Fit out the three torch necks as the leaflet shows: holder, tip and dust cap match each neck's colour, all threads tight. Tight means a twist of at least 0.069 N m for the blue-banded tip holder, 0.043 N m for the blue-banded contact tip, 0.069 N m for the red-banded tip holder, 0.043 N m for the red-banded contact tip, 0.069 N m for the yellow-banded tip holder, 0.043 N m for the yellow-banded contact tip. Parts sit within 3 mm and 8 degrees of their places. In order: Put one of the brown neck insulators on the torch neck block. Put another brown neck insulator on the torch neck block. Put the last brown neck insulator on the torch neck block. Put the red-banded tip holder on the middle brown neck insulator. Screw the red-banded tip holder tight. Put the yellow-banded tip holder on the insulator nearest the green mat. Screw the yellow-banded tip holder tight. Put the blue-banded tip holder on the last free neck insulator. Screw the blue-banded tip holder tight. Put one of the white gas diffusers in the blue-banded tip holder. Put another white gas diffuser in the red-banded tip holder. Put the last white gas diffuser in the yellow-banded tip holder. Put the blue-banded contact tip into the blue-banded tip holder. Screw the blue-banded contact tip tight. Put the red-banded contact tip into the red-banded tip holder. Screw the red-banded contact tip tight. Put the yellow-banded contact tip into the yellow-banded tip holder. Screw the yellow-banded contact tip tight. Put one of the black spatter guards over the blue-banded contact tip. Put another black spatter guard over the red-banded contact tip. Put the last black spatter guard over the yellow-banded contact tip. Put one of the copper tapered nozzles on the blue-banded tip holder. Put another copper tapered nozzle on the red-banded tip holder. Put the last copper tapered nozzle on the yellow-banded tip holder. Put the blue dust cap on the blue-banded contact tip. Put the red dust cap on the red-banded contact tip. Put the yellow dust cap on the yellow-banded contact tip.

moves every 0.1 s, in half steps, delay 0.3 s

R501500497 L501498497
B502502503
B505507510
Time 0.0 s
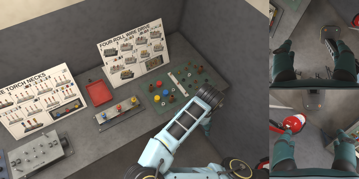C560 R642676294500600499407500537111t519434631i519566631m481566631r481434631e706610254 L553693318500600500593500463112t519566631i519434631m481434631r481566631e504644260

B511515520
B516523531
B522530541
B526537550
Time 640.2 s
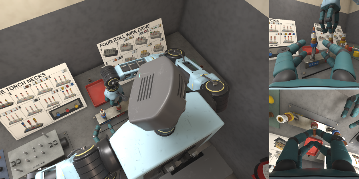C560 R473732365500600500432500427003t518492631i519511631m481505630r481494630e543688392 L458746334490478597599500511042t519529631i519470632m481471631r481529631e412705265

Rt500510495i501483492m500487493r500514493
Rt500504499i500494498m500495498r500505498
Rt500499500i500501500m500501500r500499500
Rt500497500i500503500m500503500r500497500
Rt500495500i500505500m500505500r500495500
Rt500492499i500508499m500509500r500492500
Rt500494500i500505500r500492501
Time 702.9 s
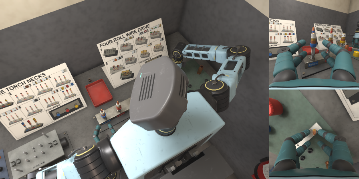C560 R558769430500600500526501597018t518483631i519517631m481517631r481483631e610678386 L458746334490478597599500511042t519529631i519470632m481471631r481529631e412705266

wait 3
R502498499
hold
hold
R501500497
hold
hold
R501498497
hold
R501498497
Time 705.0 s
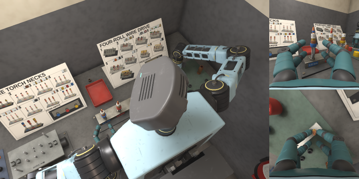C560 R558769430500600500526500597009t518489631i519514631m481512631r481486631e610678386 L458746334490478597599500511042t519529631i519470632m481471631r481529631e412705266

Rt500501499i500497499m500498500
Rt500507498i500491497m500494497r500506497
Rt500511496i500486494m500489494r500510494
Rt500513495i500483493m500486492r500514493
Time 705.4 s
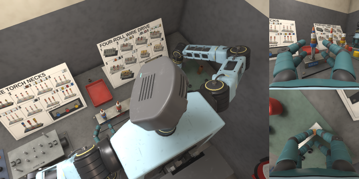C560 R558769430500600500526500597007t518489631i519513632m481506632r481492631e610678386 L458746334490478597599500511042t519529631i519470632m481471631r481529631e412705266

hold
Rt500511495i500483492
hold
hold
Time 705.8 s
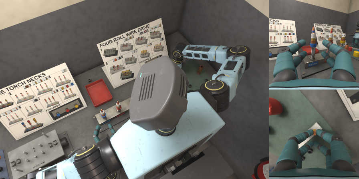C560 R558769430500600500526500597004t518492631i519512632m481505630r481493630e610678386 L458746334490478597599500511042t519529631i519470632m481471631r481529631e412705266

R501496497
R500490496
R500480496
R500468496501498502500
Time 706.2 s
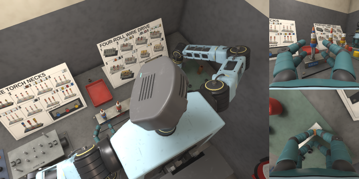C560 R558769430500600500526501597004t518492631i519512632m481505630r481493630e610678386 L458746334490478597599500511042t519529631i519470632m481471631r481529631e412705266

R501454497501486502500
R501440497500470500500
R498426496500458500500
R496418495500452500500
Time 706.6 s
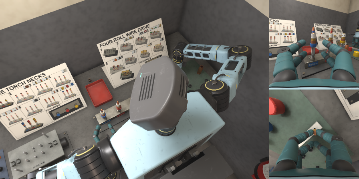C560 R558765430499600500525500597004t518492631i519512632m481505630r481493630e612677385 L458746334490478597599500511042t519529631i519470632m481471631r481529631e412705266

R486416489500450500500
R478422479499450498500
R461436467499450498500
R450450456499450498500
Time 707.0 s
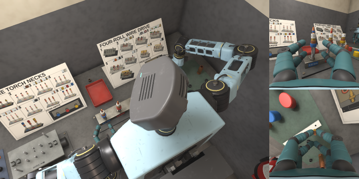C560 R558753429499600500500500600003t518492631i519512632m481505630r481493630e615673384 L458746334490478597599500511042t519529631i519470632m481471631r481529631e412705266

R440464448500450500500
R436470445500452500500
R435474441498452501500
R434474439498452501500
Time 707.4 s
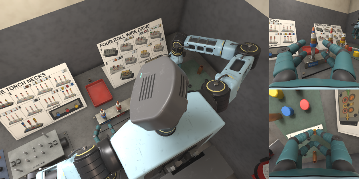C560 R551744423499600500473500596003t518492631i519512632m481505630r481493630e615672384 L458746334490478597599500511042t519529631i519470632m481471631r481529631e412705266

R432474440498450501500e467500525
R433474442500450500500
R434476444500450500500
R434476444500450500500
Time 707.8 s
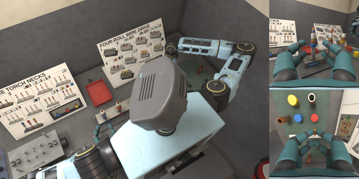C560 R540740414499600500448500585003t518492631i519512632m481505630r481493630e611672387 L458746334490478597599500511042t519529631i519470632m481471631r481529631e412705266

R434476444500452500500
R434476444500452500500
R435476441500452500500
R435476441498450501500
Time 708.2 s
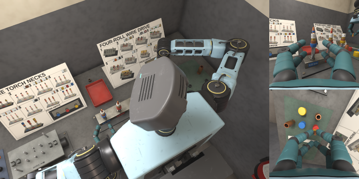C560 R529736405500600500426500567003t518492631i519512632m481505630r481493630e604673392 L458746334490478597599500511042t519529631i519470632m481471631r481529631e412705265

R436474443498450501500
R436474443498450501500
R436474445500450500500
R436476443501452502500
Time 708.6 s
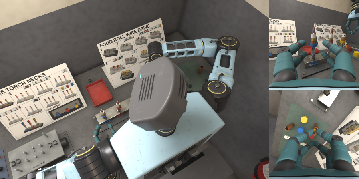C560 R518732396500600500411500545003t518492631i519512632m481505630r481493630e595673396 L458746334490478597599500511042t519529631i519470632m481471631r481529631e412705265

R436478443501452502500
R437480440501452502500
R440482443500450500500
R444484448500452500500
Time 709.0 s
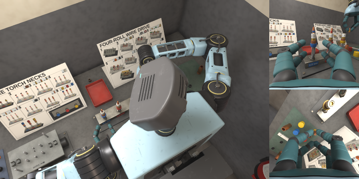C560 R507728386500600500401500516003t518492631i519512632m481505630r481493630e583673400 L458746334490478597599500511042t519529631i519470632m481471631r481529631e412705265

R453494457498466501500
R466506467
R480514480t500510496i500482492
R491514489
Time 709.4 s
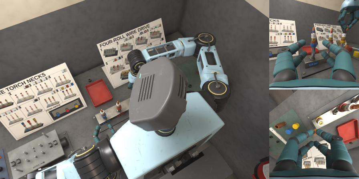C560 R498726379500600500400500493003t518492631i519512632m481505630r481493630e571673401 L458746334489478597599500511042t519529631i519470632m481471631r481529631e412705265

hold
hold
R502502499
hold
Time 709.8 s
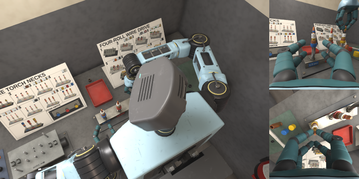C560 R495728377500600499400500490003t518492631i519512632m481505630r481493630e568674401 L458746334490478597599500511042t519529631i519470632m481471631r481529631e412705265

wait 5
R504498500
hold
hold
hold
hold
